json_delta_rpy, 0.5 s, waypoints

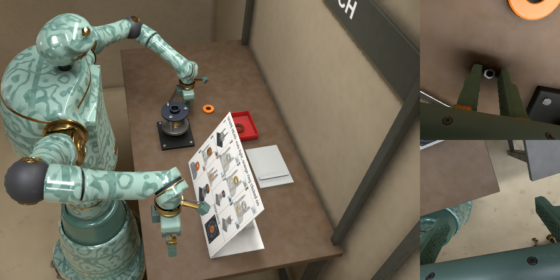R 330 -465 319, 0 0 -100, 0 -100 0, 110. L 442 332 18, 0 -1 -100, 7 -100 1, 22. Base. Camera 322 -1011 1290, 12 66 -74, 99 -12 5

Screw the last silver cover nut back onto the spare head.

{"right": {"position": {"x": -0.1, "y": -0.4, "z": -0.1}, "rotation": {"roll": 0.1, "pitch": 0.3, "yaw": -0.1}}, "left": {"position": {"x": -0.2, "y": 0.1, "z": -5.5}, "rotation": {"roll": 0.0, "pitch": -0.1, "yaw": 0.0}, "grip": 0.06}, "base": {"forward": 0.0, "left": -0.2, "turn_left": 0.0}}
